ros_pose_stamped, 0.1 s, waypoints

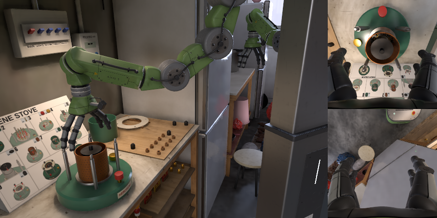R 466 -294 319, 0 0 -100, 0 100 0, 126, tips 18 -74 147, 18 74 147, -18 74 147, -18 -74 147. L 185 674 199, 0 0 -100, -62 78 0, 126, tips 18 86 139, 18 -86 139, -18 -86 139, -18 86 139. Base. Camera -591 726 542, 87 -37 -33, -41 -91 -4
right_pose: {position: {x: 0.4656, y: -0.2944, z: 0.3187}, orientation: {x: 0.000, y: -1.000, z: 0.001, w: 0.001}}
right_gripper: {position: 0.1261}
right_thumb: {thumb_x: 0.0184, thumb_y: -0.0738, thumb_z: 0.1467}
right_index: {index_x: 0.0184, index_y: 0.0736, index_z: 0.1467}
right_middle: {middle_x: -0.0184, middle_y: 0.0736, middle_z: 0.1467}
right_ring: {ring_x: -0.0184, ring_y: -0.0737, ring_z: 0.1467}
left_pose: {position: {x: 0.1853, y: 0.6741, z: 0.1995}, orientation: {x: 0.330, y: -0.944, z: 0.000, w: 0.000}}
left_gripper: {position: 0.1261}
left_thumb: {thumb_x: 0.0184, thumb_y: 0.0860, thumb_z: 0.1389}
left_index: {index_x: 0.0184, index_y: -0.0864, index_z: 0.1393}
left_middle: {middle_x: -0.0184, middle_y: -0.0860, middle_z: 0.1391}
left_ring: {ring_x: -0.0184, ring_y: 0.0858, ring_z: 0.1391}
base: {forward: 0.0000, left: 0.0000, turn_left: 0.000}

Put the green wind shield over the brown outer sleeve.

right_pose: {position: {x: 0.4612, y: -0.2946, z: 0.3207}, orientation: {x: 0.000, y: -1.000, z: 0.000, w: 0.000}}
left_pose: {position: {x: 0.1808, y: 0.6739, z: 0.1995}, orientation: {x: 0.329, y: -0.944, z: 0.001, w: -0.002}}
left_thumb: {thumb_x: 0.0184, thumb_y: 0.0861, thumb_z: 0.1388}
left_index: {index_x: 0.0184, index_y: -0.0855, index_z: 0.1386}
left_middle: {middle_x: -0.0184, middle_y: -0.0863, middle_z: 0.1389}
left_ring: {ring_x: -0.0184, ring_y: 0.0861, ring_z: 0.1389}
base: {forward: 0.0217, left: -0.0001, turn_left: 0.000}
